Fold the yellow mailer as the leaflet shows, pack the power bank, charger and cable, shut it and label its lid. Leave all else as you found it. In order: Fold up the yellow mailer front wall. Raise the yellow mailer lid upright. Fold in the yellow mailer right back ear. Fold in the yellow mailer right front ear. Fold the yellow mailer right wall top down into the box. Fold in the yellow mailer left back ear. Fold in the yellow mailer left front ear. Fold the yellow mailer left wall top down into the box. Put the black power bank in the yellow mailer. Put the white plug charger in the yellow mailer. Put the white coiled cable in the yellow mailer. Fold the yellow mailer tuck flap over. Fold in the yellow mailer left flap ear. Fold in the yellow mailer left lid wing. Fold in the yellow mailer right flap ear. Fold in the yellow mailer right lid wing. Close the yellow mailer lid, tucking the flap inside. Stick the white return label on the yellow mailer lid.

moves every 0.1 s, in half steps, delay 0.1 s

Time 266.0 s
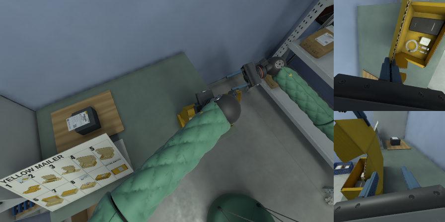C567 R571664357407524472466476591056e706676279 L527646319483586548529551419002e457580196

R501502498
hold
hold
R509500489
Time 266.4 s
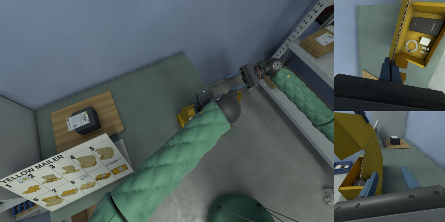C567 R570665357407524472466476591056e706676279 L527646319483586548529551419002e457580196

R514502478
R515504470
R512504468e503512484
R508506466
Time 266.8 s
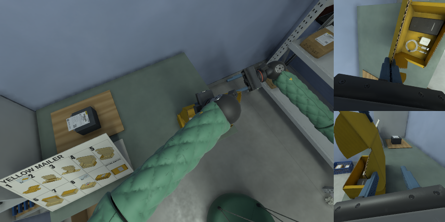C567 R573666353407524472466476591055e709678277 L527646318483586548529551419002e457580196

R501506468
R495508467
R492508468
R488506468
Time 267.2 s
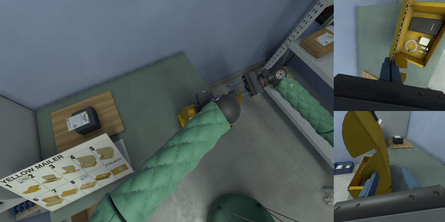C567 R572668346407524472467476591055e711681272 L527646318484586548529551419002e457580196

R483506469
R479504473
R475502476
R470498483
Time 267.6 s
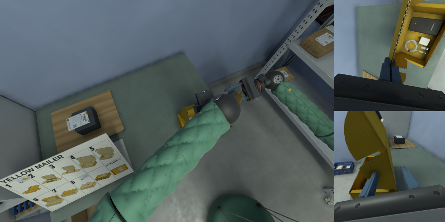C567 R568669341407524472467476591055e711682270 L527646318484586548529551419002e457580196

R467496490
R466494498
R471494503500500500484
R477496497e467500505
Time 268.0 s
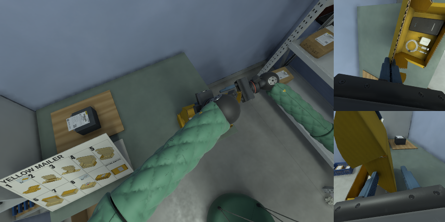C567 R562669340407524472466476591056e706683271 L527646319483586548529551419002e457580196

R488498488500500500466
R490496489
R492494499500500500477
R492494503
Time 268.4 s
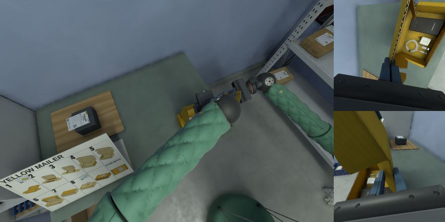C567 R559669339407524471466476591014e703683271 L527646318483586548529551419002e457580196

R495496502500500500497
R497496503
R499496502
R499496502
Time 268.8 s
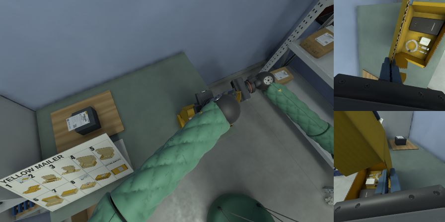C567 R558669339407524471465477591007e702682272 L527645319483586548529551419002e457580196

R500496500502502501500
hold
hold
hold
R503496497500502500518
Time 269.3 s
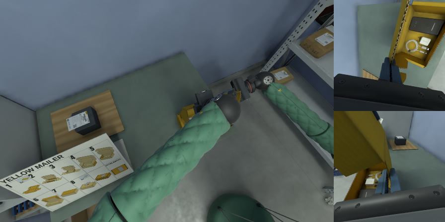C567 R558669340407524471465476591007e702682272 L527646319482586548529551419002e457580196

R509498495500502500533
R517498496
R526500500502500501514
R536498507
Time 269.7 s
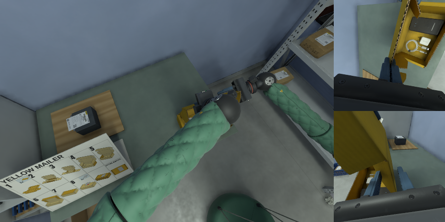C567 R560669339407525472466476591049e704683271 L527646319482586548529551419002e457580196

R544498510
R546498514
R543498512
R525496507
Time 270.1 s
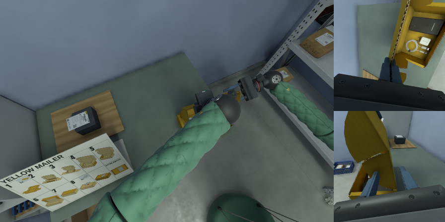C567 R568669342407525472466476591051e709682271 L527646319483586548529551419002e457580196

R511496500
hold
hold
hold
Re508482523
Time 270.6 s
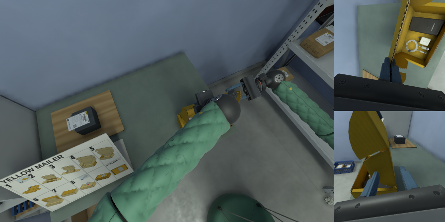C567 R570669342407525472466476591051e712682271 L527646319483586548529551419002e457580196

Re533460545
Re544444554
Re540440554
Re534440552
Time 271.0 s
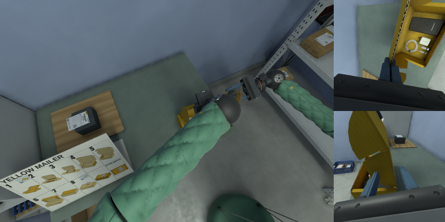C567 R570669342407525472466476591051e719675278 L527646319483586548529551419002e457580196

Re530440552
Re524440550
Re519440547
Re513438545
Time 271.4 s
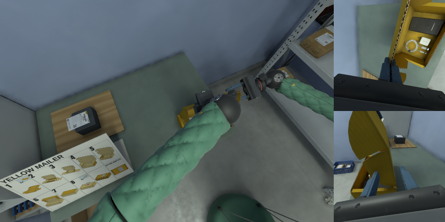C567 R570669342407525472466476591051e728662288 L527646319483586548529551419002e457580196

Re508442541
Re504444541
Re500444539
Re497446536
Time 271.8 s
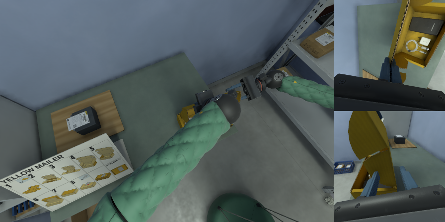C567 R570669342407524472466476591051e734648296 L527646319483586548529551419002e457580196

Re494448534
Re492448534
Re488450532
Re486450531
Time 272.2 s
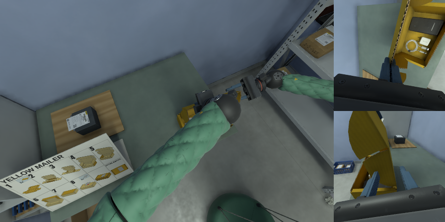C567 R570669342407524472466476591051e736635303 L527646319483586548529551419002e457580196

Re485454529
Re484468521
hold
R501498498
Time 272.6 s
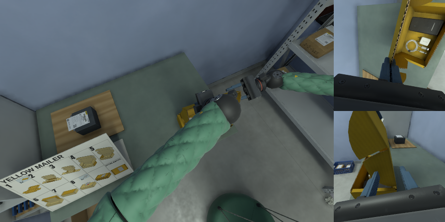C567 R570669342407524472466476591051e736625308 L527646319483586548529551419002e457580196

hold
hold
hold
R505500493497504501500 L505502493500500500500
R509506489496510500503 L505504489504500502500
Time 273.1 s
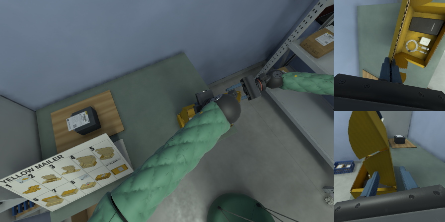C567 R570669342407524472466476591051e736624309 L527646319483586548529551419002e457580196

R513512486496514500500 L507506483506500502500
R515514485495518502495 L509508480507500503500
R518518479492520503500 L510510476509500504500
R520520478491522500494 L510512476509502504500
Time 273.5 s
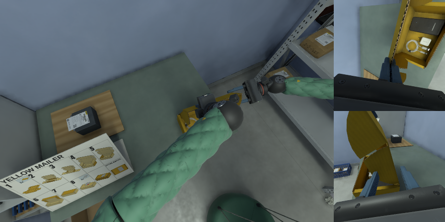C567 R573672340405523480475479595054e741627306 L528646316481583553529556422002e456582193

R522520479491524500500 L510512478509502504500
R522520479491524500500 L510512478509502504500
R524522475490522502500 L509514475509500504500e497514492
R523518477492522503500 L509514475510500502500
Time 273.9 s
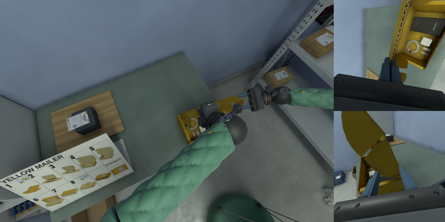C567 R578677336403522495492485599048e748630300 L530648311478577560526564428002e455585190

R522522479491524500500 L508516477509502504500
R522522479491524500503 L508518477509502504500
R520520480493522501500 L507520479509502504500
R520522480493522501497 L507520479509502504500
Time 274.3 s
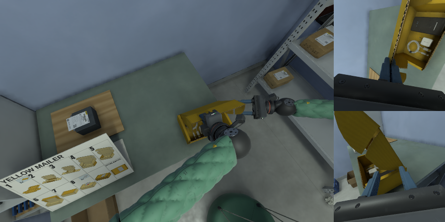C567 R583681332403521510509492599048e754636294 L532651307475570567524571434002e454588187

R518518479490524502500 L506522481508502501500
R516518479490524502493 L505522478508502501500
R511516479495524502500 L504522480507500503500
R508518477497524501500e499556458 L504524480509500504500
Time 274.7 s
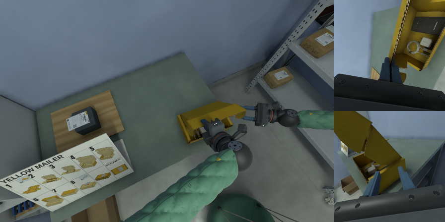C567 R587686328406521525525499597044e758643286 L533654302473564572522577440002e454593184

R506516476499524502500 L506524481509500504500
R506514476501524503500 L505526483509500504500e501520498
R503514477503524503500 L505524485507500503500
R499514478503524503503 L505524485507500503500
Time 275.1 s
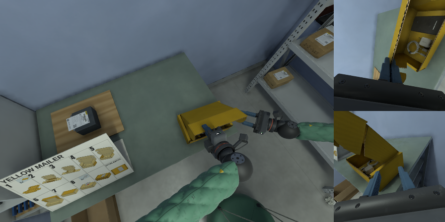C567 R589690324411520541542500591044e759654277 L535658298472556578519583448002e454598181

R499512478501526503500 L505522485509500504500
R500512476502526501497 L505522485509500504500
R500512474504524502500 L505522485509500504500
R500510476503526503496 L506522487511500505500
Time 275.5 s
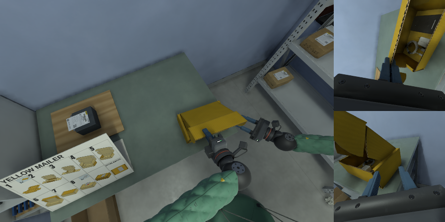C567 R589693319420519557558500582043e756666267 L536662295470549582516587454002e454603179

R500510476501526503500 L506522487511498505500
R499510478501524503500 L506522487509500504500
R499512478501524503500e461546459 L506524487509500504500
R496512479503526503500 L507524488511500505500
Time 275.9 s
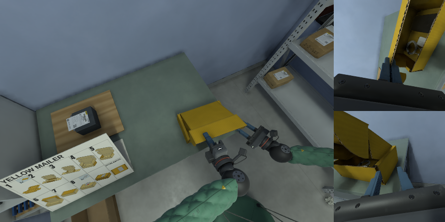C567 R589696314431516570571500570039e751677257 L537666292469540586513592462002e455609177

R493510482504526502500 L507524488514498504500
R490510483502526501503 L507524490514498504500
R487506485502524501500 L506524492513500506500e509524504
R483506488502524501497 L506524492513500506500
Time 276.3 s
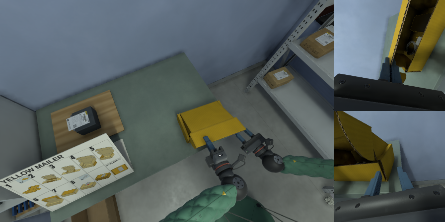C567 R587699310445514582583500556039e742687247 L538671290467530590510595472002e457615176

R482504492502524501500 L506524492511500505500
R483504493502522501500 L504524491511500505500
R485500494501518503500 L504526491513500506500
R490498498501514503500 L503526493513500506500
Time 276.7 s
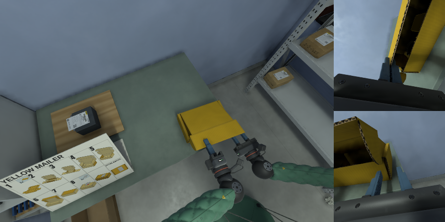C567 R583700308460513590591500541036e730695239 L539676288467520592506598481002e458621175

R496498498 L503526493513500506500e512524507
R501498498500502500500 L502524494514500504500
L504522495514498504500
L504520495511498505500
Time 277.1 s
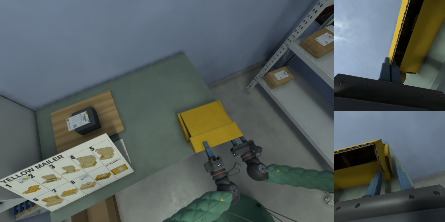C567 R582701308465513593594501535036e725698237 L539682286467508594502600492002e460626175

L503514497507498503500
L503510499506500502500
L503506499
hold
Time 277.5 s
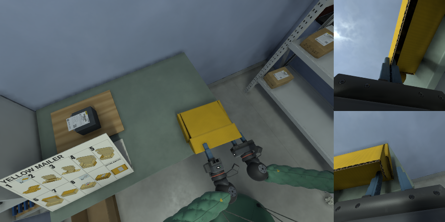C567 R582701308465513593594501535036e725698237 L540686286466501594500600499002e462630176

hold
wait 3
R504498502
hold
hold
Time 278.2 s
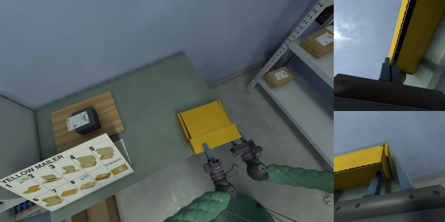C567 R582701308465513593594501535036e725698237 L540686286466500594499600500002e463631176

hold
R506496501
R512496503
R515498505
R517498505
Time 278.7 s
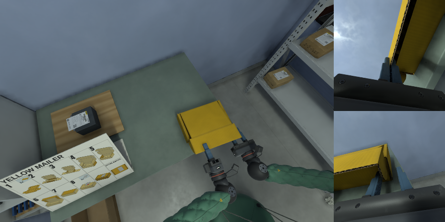C567 R583700309465513593594501535036e726697237 L540686286466500594499600500002e463631176

R516498503
R513498501
hold
hold
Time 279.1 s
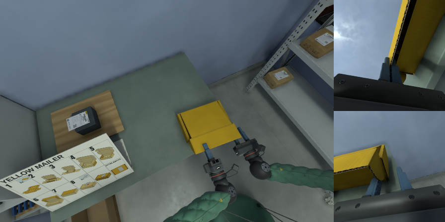C567 R586700310465513593594501535036e728696237 L540686286466500594499600500002e463631176

hold
R503500499 L503502499502500501500
R503504499 L503508499504500502500
R501508498 L503512499506500502500
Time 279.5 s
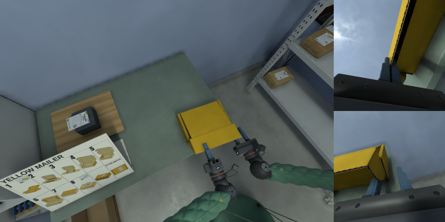C567 R586701310465513593594501535036e728696237 L540686286466499594499600500002e463631176

R501510498 L503514499507500503500
R503508499 L503512499507500503500e510512511
R503506499 L503510499506500502500
R503504499 L503504499
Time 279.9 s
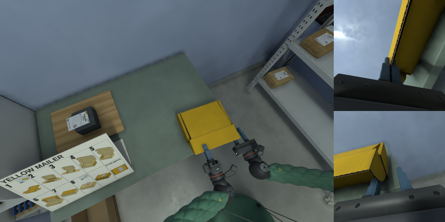C567 R586703310465513593594501535036e728697237 L540689285466493594497600506002e464634176

hold
hold
hold
R501498498
L501500498500498500500
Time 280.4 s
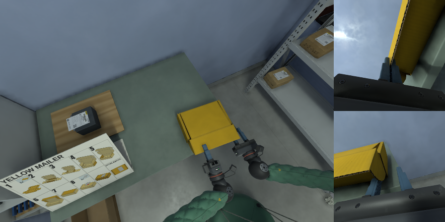C567 R586704310465513593594501535036e728697236 L540690285466492594496600508002e465634177

R501498498 L501502498
R501500498 L501502498502500501500
hold
hold
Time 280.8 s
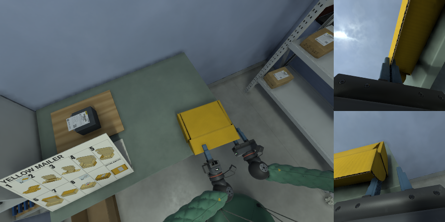C567 R585704309465513593594501535036e728697236 L540691285467490594496600509002e465635177

hold
R495496496500500500503e489498510
R487496494500500500482
R483498495
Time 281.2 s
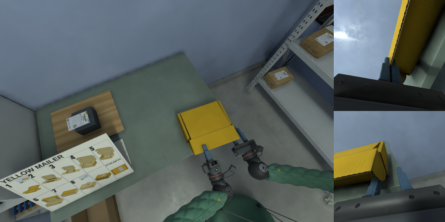C567 R585704309465513593594500535036e728697237 L539691285467490594496600509002e465635177

R485498494
R491496496
hold
hold
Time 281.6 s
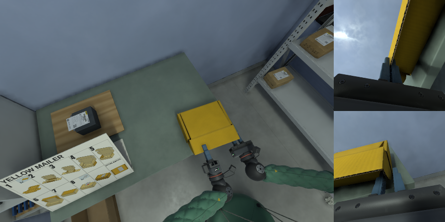C567 R581704308465513593594500535018e724697237 L539691285467490594496600509002e465635177

R503498499500500500491
hold
R501498498
hold
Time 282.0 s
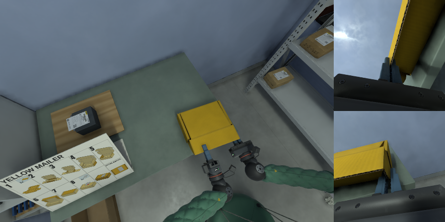C567 R581704308465513593594500535008e724697237 L539691285467490594496600509002e465635177

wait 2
R503498499500500500503
R503498499500500500503
R503498499500500500503
R503498499500500500496
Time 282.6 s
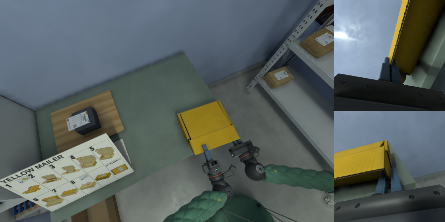C567 R581704308465513593594500535011e724698237 L539691285467490594496600509002e465635177

hold
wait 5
R503496499
R504496500
L503498499
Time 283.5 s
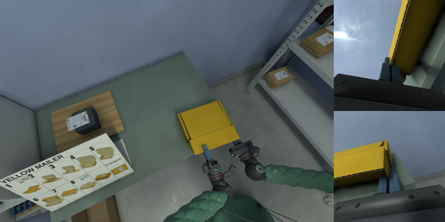C567 R581704308465513593594500535004e724697237 L539691285467490594496600509002e465635177

L503500499500498500500
R503500499 L503504497502498501500
L503508497506498502500
R502502501 L503508499507498503500
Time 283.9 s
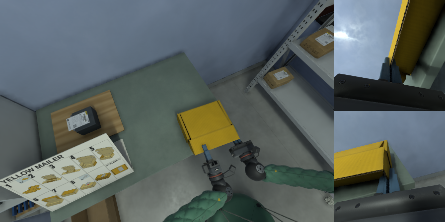C567 R581704308465513593594500535003e724697237 L540691285467489594496599510002e466636177

R502502501 L503508499507500503500
R502502501 L501508498507500503500
L500508500507500503500
L502502501506500502500
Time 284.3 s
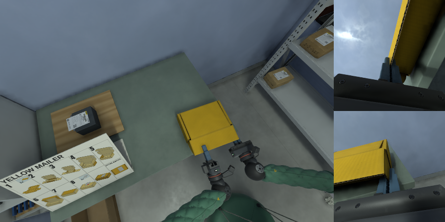C567 R581705308465513593594500535003e724697237 L540694285467483593493598516002e467638177

R503498499
L503498499
hold
R503498497500500500507
R506498492 L503500499500498500500
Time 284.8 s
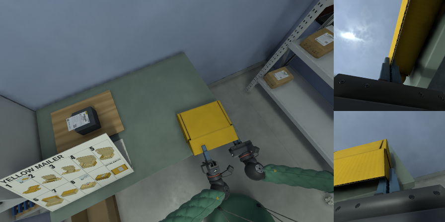C567 R581706308465513593594500535003e724697237 L539694285467480592492598519002e468639178

R510496482 L503500499502498501500e506502511
R512496468 L503502499506500502500
R513494460 L502502501506500501500
R516494453 L503504499506500502500
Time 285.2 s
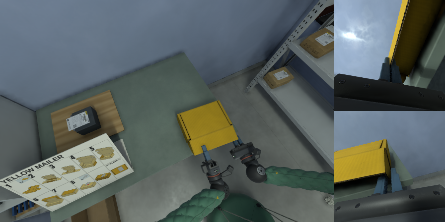C567 R583705305465513593594500535010e726697235 L540695285467477592491597521002e469640179

R519490451502500501504 L501502498506500502500
R518490453
R516490459497500501510 L501500498502500501500
R510480463488500497500 L502500501504500502500
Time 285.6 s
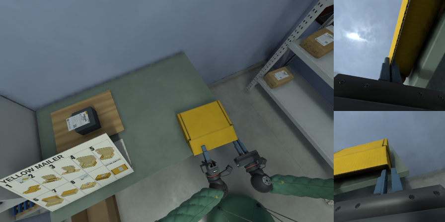C567 R586704295465513593594500535014e730698229 L539696285467473591490596525002e470641179

R505472469479500493504
R497462488478498490500 L502498501504500502500
R490460502478494490504 L502500501506500502500
R486458507477492492500 L502502501506498502500
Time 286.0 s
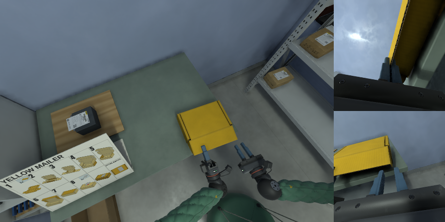C567 R587699289465525590593500536024e730699228 L539696285468470590489595528002e470642180

R485460509477492492504 L503502499506498502500
R482464516478492490500 L503500499508500501500
R482474523478494490500 L502500501508500501500
R478476525480494491500 L502500501507500503500
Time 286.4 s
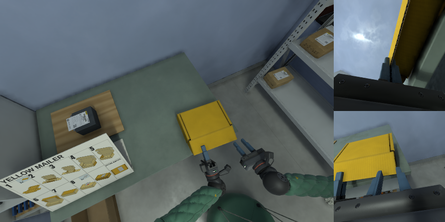C567 R583691292463542583591500541032e724698235 L539697286468464588487593533002e472644181

R475476526480494491505 L502500501507500503500
R473480527480494491500 L502502501507500503500e511506516
R471486531482494492503 L502502501507500503500
R472488534482496490500 L504502502507500503500
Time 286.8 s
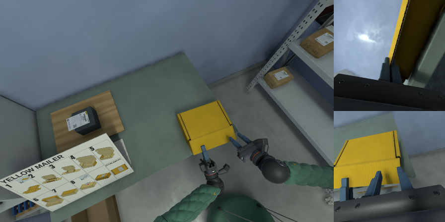C567 R577687298463557573589500545037e715696244 L539698286469458585485591539002e474645182

R472490534482496490500 L502502501507500503500
R470492533483496493500 L502502501507500503500
R471498536485496494500 L503502499506500502500
R473500532487496494500 L503500499504500502500
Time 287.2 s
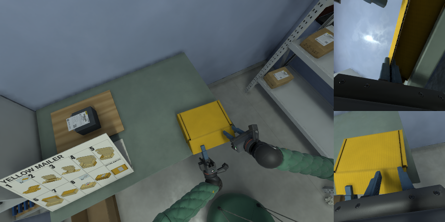C567 R570686305465568565588500548040e705694253 L539698286470451582482587545002e475647184

R477500529489496495500 L503500497500500500500
R483502523492496494500e465494520
R488504519493498495500
R492516509
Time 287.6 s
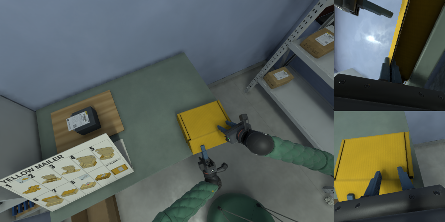C567 R565687312466574558586500550040e698692258 L539698286471449581482586547002e476648184

R498522504
R502520501
R502512501
hold
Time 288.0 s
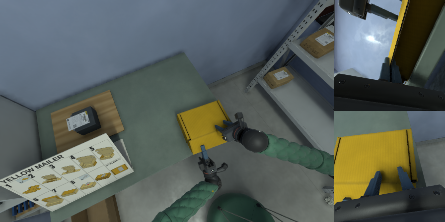C567 R563691313467576556586500550040e697692258 L539698286471450581482586547002e476648184

hold
L506502492500500500514
L506506485498500499515
L512514477493500497500
